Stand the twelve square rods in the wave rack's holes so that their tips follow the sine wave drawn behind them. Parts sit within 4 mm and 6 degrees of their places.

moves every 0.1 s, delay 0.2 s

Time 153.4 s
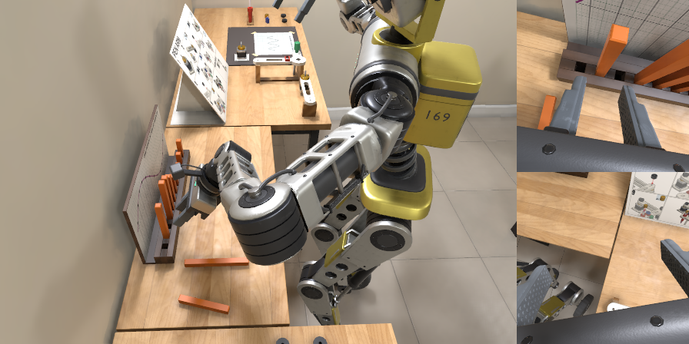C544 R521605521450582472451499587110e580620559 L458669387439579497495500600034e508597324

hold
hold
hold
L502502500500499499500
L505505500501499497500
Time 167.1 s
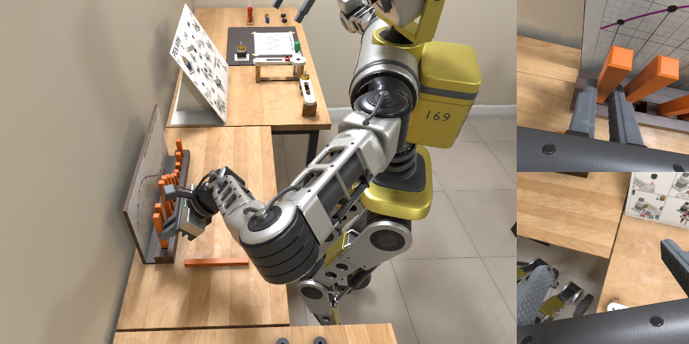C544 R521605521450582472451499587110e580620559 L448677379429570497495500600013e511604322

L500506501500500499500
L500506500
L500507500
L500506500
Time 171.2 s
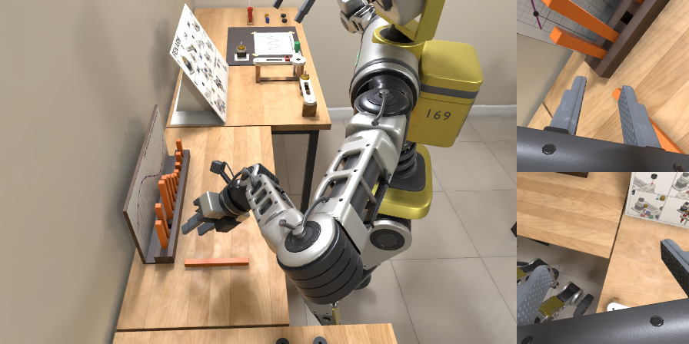C544 R521605521450582472451499587110e580620559 L466672377431573501569564534034e523602314

L503501498488514500500
L503501498488513499500
L502501498488513499500
L502502499488513500500
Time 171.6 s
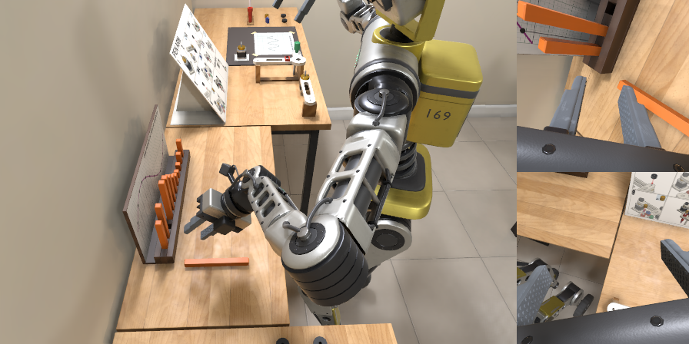C544 R521605521450582472451499587110e580620559 L467673376432574501573567507034e525602314

L502502499488513500500
L502502499488513499500
L502502498488513499500
L502503498488513500500
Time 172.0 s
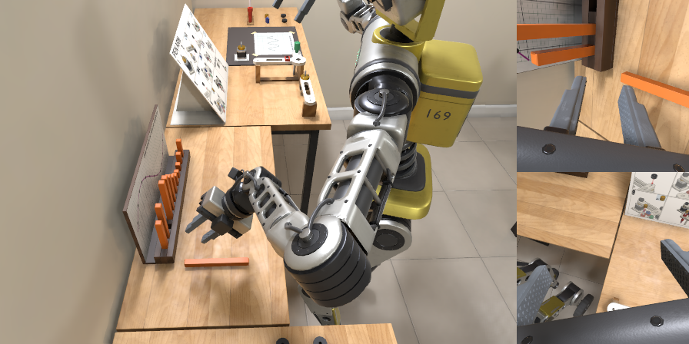C544 R521605521450582472451499587110e580620559 L468674376433575501573566480034e525601314

L502503498488513500500
L502502498488513500500
L502502498488513499500
L502503498488513499500
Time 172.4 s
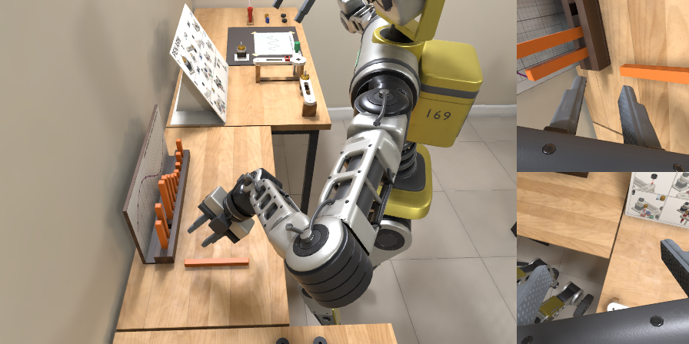C544 R521605521450582472451499587110e580620559 L469675375434575501567559455034e526602313

L501503498488513500500
L501503498488513500500
L501503498488513500500
L501503498488513499500
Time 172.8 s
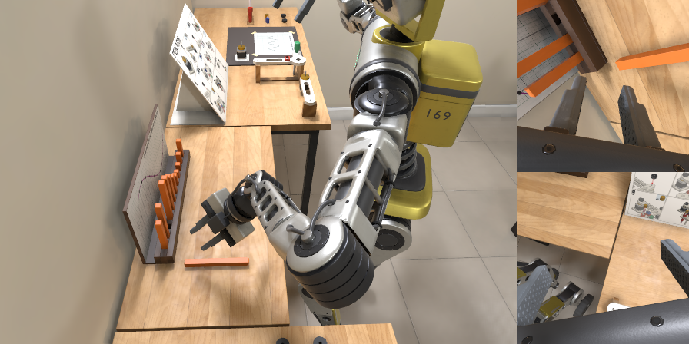C544 R521605521450582472451499587110e580620559 L470676374435576500556548432034e526602313

L501503498488513499500
L501503498488513500500
L502503497488513500500
L501504497488513499500
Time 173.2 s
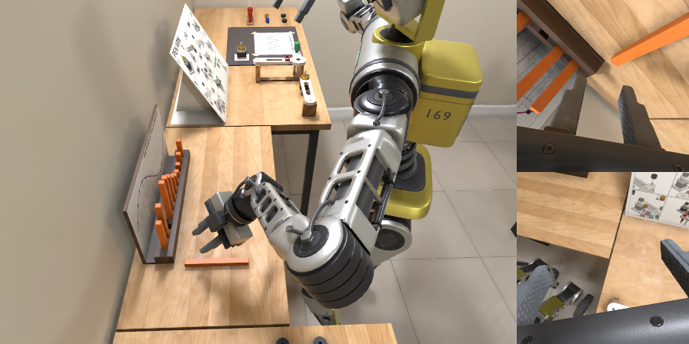C544 R521605521450582472451499587110e580620559 L470677373435576499541534415034e526602313

L501505498488513499500
L501506499488513500500
L501506498488513500500
L501506498489512500500
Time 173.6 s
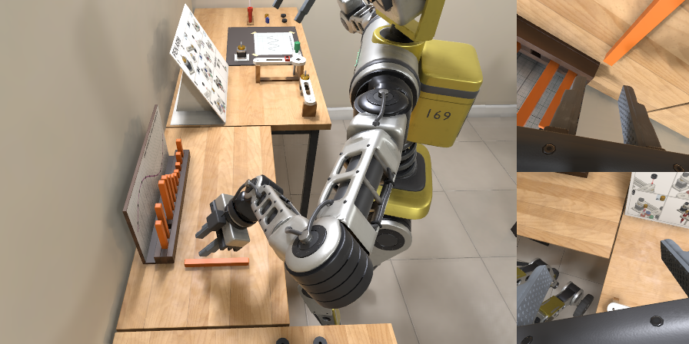C544 R521605521450582472451499587110e580620559 L471679372436576498523517404034e525602314

L500506499491510500500e499505500
L500507500493508499500
L501507500495506499500
L501507500497503500500
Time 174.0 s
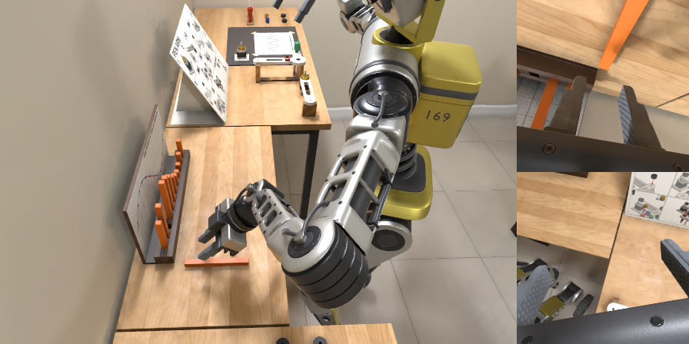C544 R521605521450582472451499587110e580620559 L471682372436577497508502400034e524604314

L501509500
L500507500
L499504499
hold
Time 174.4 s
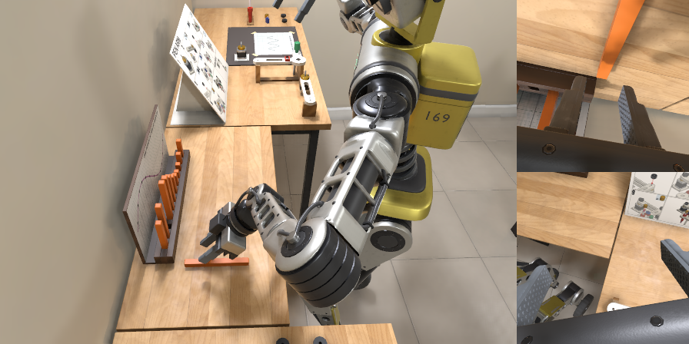C544 R521605521450582472451499587110e580620559 L471685372436577497505500400034e522604315

hold
hold
L500504500
L499509500
L499512500
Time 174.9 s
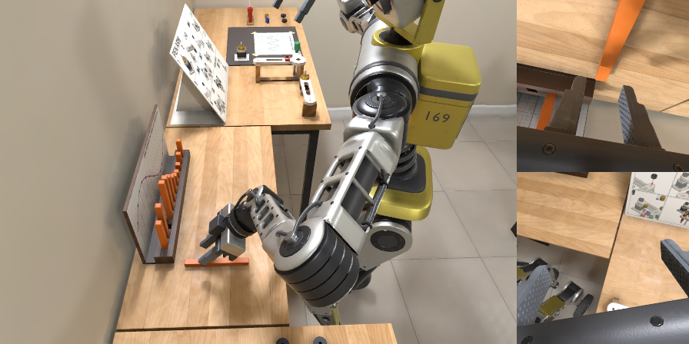C544 R521605521450582472451499587110e580620559 L471686372436577497505500400034e522605315

L499512500
L499511500
L498509500
L498507500
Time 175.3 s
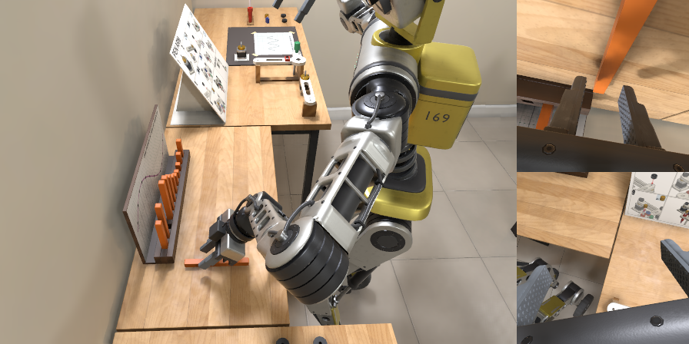C544 R521605521450582472451499587110e580620559 L470691372436577497505500400034e519606317

L499505500
L500503501
hold
L500501500
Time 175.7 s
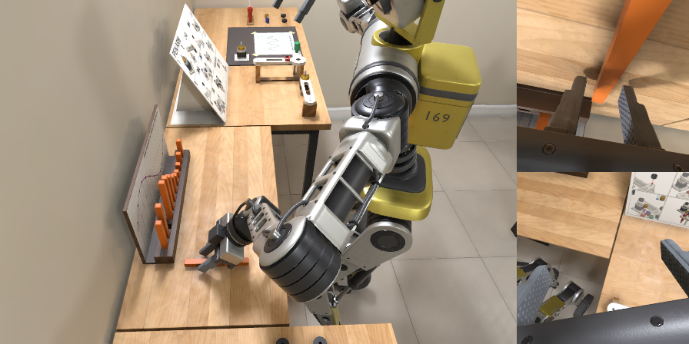C544 R521605521450582472451499587110e580620559 L470694372436577497505500400034e517607318

hold
hold
hold
L500500500500500500466
hold
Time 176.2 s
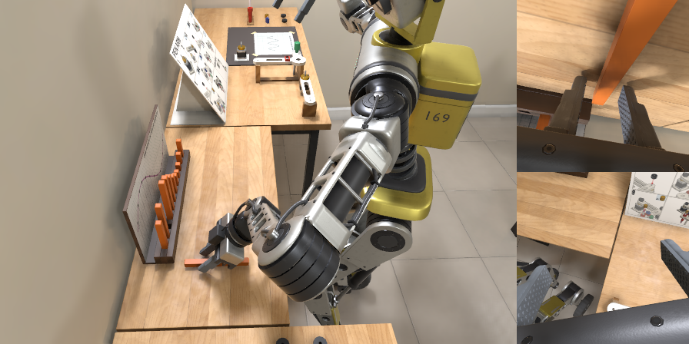C544 R521605521450582472451499587110e580620559 L470694372436577497505500400034e517607318

hold
hold
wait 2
L500490500
L500480501501499500500
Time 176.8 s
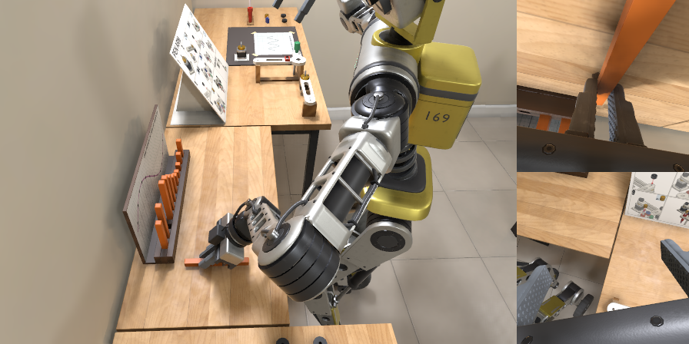C544 R521605521450582472451499587110e580620559 L470694372436577497505500400013e517607318

L500474503503497500500
L500473505506494500500
L500476506509491500500
L500481506511489501500
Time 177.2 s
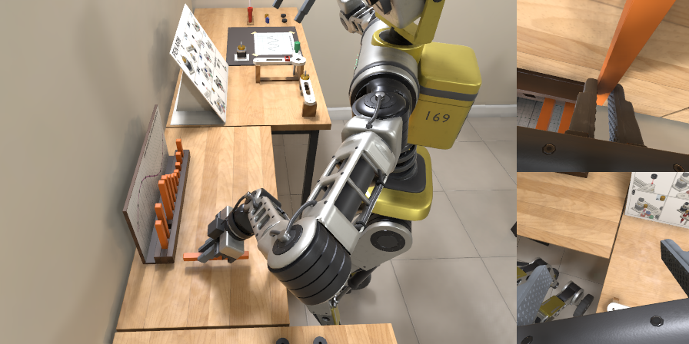C544 R521605521450582472451499587110e580620559 L470685373436577497508503400013e522604315

L499485506513488501500
L499487507513487501500
L500489508512487500500
L499490508512488500500
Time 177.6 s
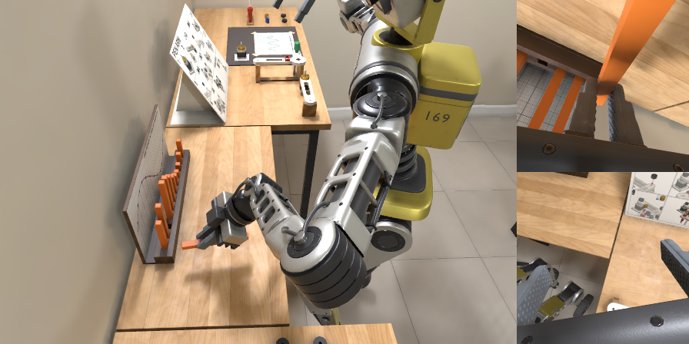C544 R521605521450582472451499587110e580620559 L470677375435576500525520405013e524603314

L499491507513488501500
L500492507513488501500
L500494507512487500500
L499495507512487500500
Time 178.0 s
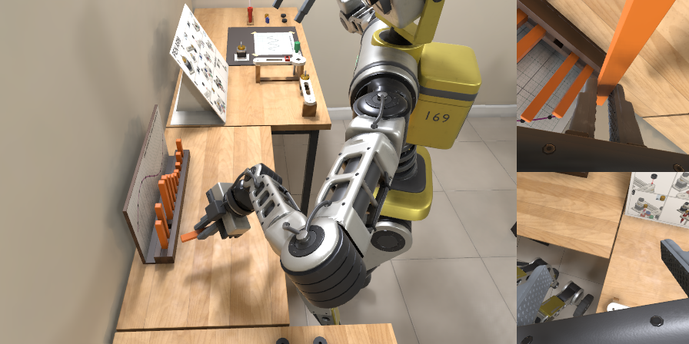C544 R521605521450582472451499587110e580620559 L470673379434575502541538417013e524603314

L498495506513488501500
L498495506513488501500
L499496506512488500500
L499496506512488500500
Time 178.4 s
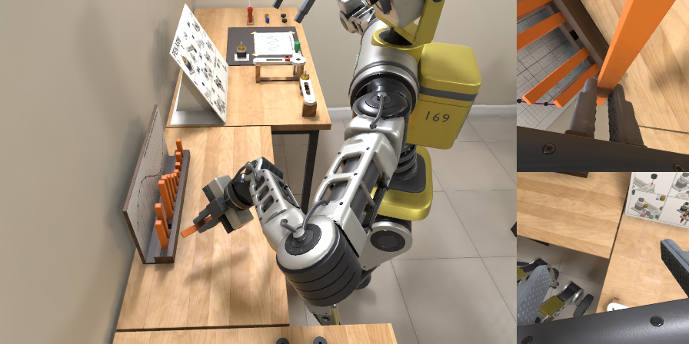C544 R521605521450582472451499587110e580620559 L469671381433574503555552435013e523603315

L498497506513487500500
L498497506513487501500
L498497506512488501500
L498498506512488500500
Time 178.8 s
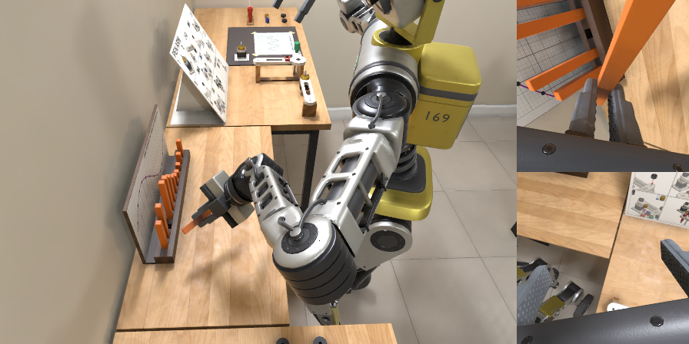C544 R521605521450582472451499587110e580620559 L468669384432573505565563458013e521604316

L498498506513487500500
L498498505513487501500
L498499505512488501500
L497499505512488500500
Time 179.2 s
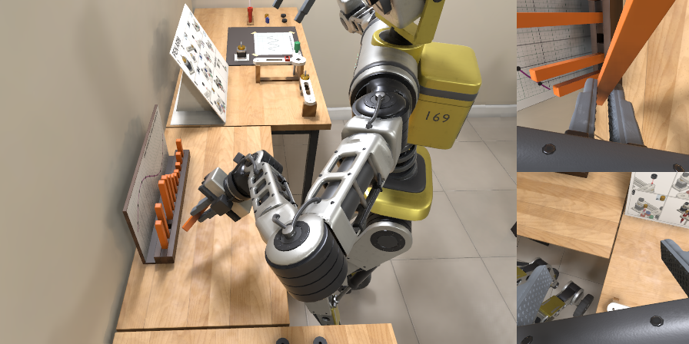C544 R521605521450582472451499587110e580620559 L468668387431572505570569484013e519605317

L497499505513488500500
L498499505513488500500
L497499505512487501500
L497499504512487501500
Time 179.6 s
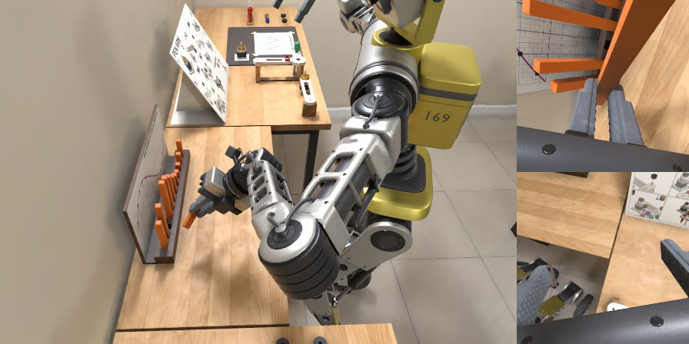C544 R521605521450582472451499587110e580620559 L466668389429570506570570510013e517606318

L497499504512488500500
L497499503513488500500e495500504
L497500503513487501500
L497500503512487501500
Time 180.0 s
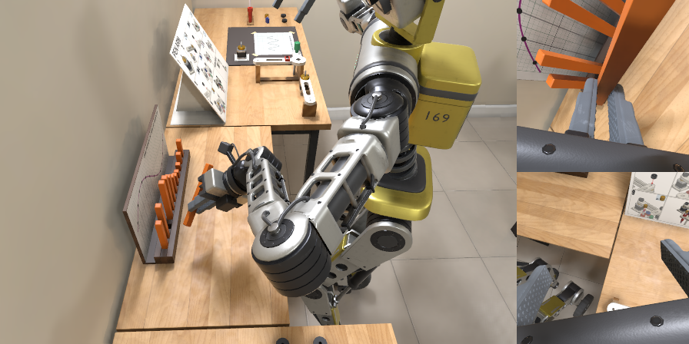C544 R521605521450582472451499587110e580620560 L465667391427569505565567536013e514607320

L498500503512488500500
L497500503513488500500
L496501503513488500500
L496500503512487501500
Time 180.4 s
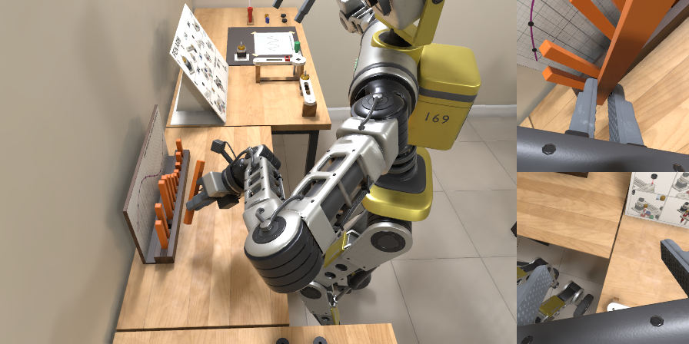C544 R521605521450582472451499587110e580620560 L464667392426567504555558560013e512609322

L496500503512487501500
L496501503512488501500
L495500503513488501500
L496501502513488500500
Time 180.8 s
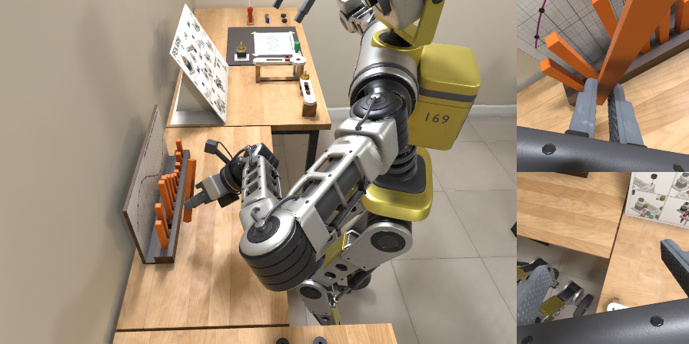C544 R521605521450582472451499587110e580620560 L462668393424566502541545579013e510611324

L496500501512488500500
L496501501512487500500
L495501502513487501500
L494501502513488501500
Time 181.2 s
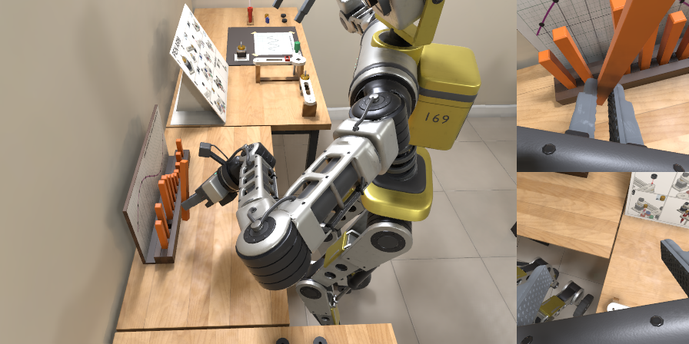C544 R521605521450582472451499587110e580620560 L460668394424565500525529592013e509613325

L494501501512488500500
L494501501512488500500
L493501501511489501500
L492501501509491500500
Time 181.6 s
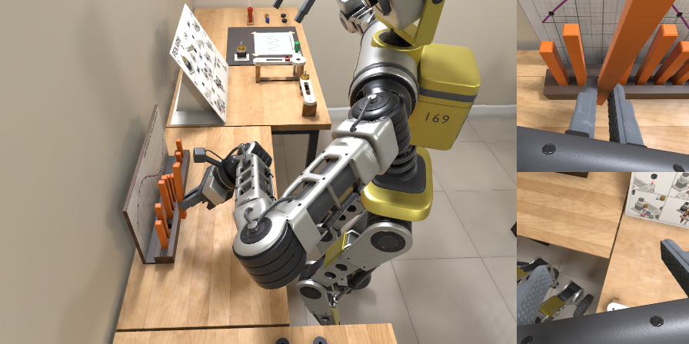C544 R521605521450582472451499587110e580620560 L458668395423564498506511599013e507615327

L486503501505495500500
L482506500
L483508499e497499504
L487509499
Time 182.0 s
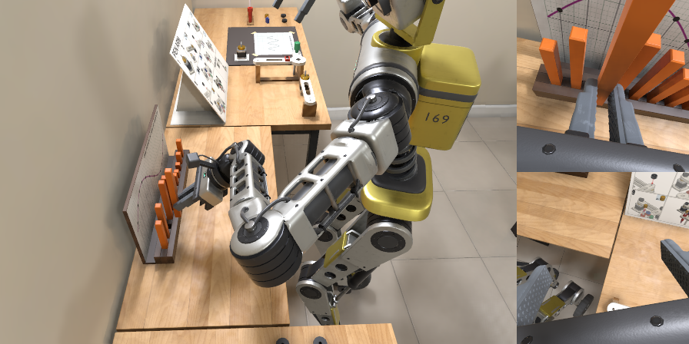C544 R521605521450582472451499587110e580620560 L453669395423564496495500600013e506616328

L492510499
L496510499
L498508499
L499506500
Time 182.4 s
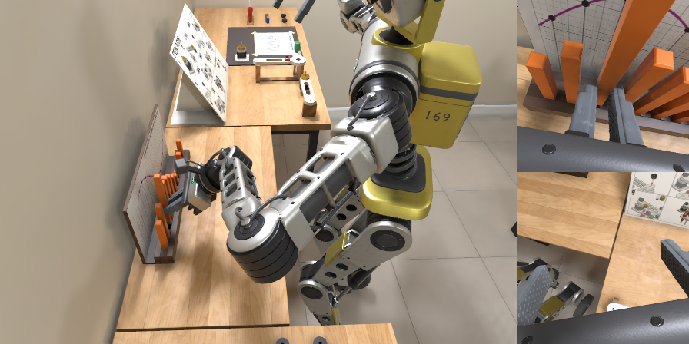C544 R521605521450582472451499587110e580620559 L448674394423564496496500600013e505617329

L500505500
hold
L501502499
hold
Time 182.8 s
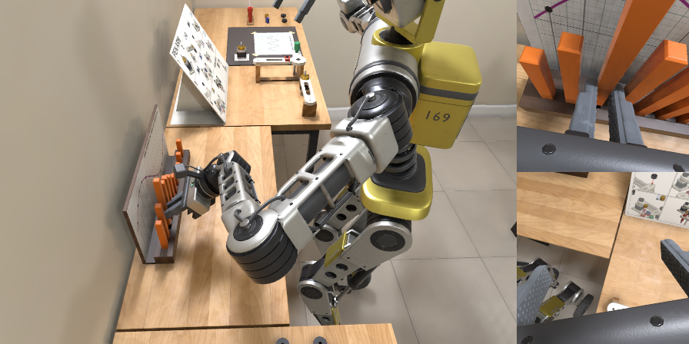C544 R521605521450582472451499587110e580620559 L447676394423564496496500600013e505618330

L500500500
hold
hold
L499501500
L499502500
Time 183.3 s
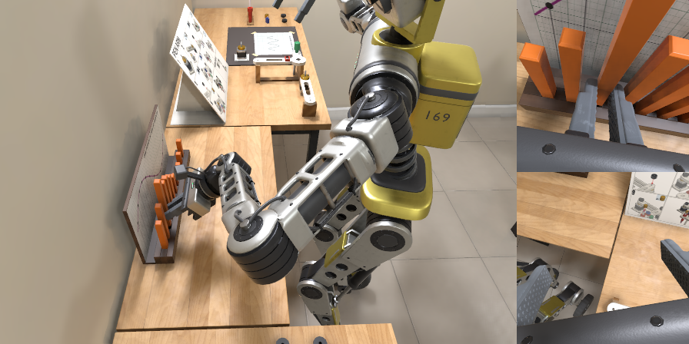C544 R521605521450582472451499587110e580620559 L447676394423564496496500600013e505618330

L500503500501500500500
L500503500
L500503500
L500504501
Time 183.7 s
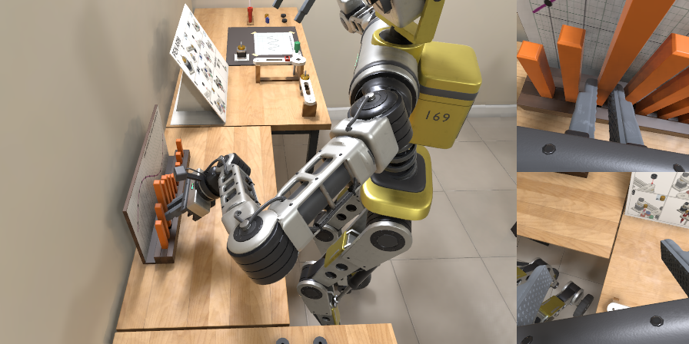C544 R521605521450582472451499587110e580620559 L447677394423564497496499600013e506618330

L500505500
L500505500
L500506500
L500507500
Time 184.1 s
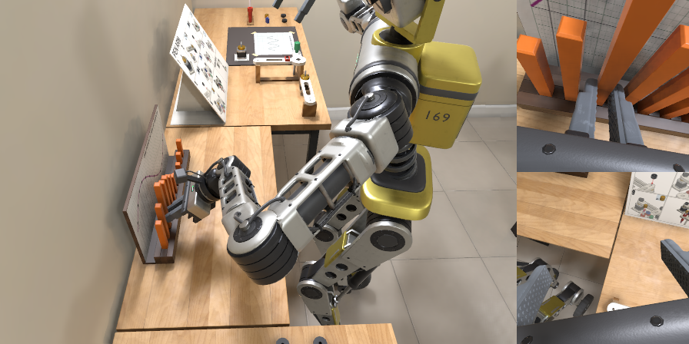C544 R521605521450582472451499587110e580620559 L447679394423564497496499600013e505619330

L500507500
L500506500
L500506500
L500505500
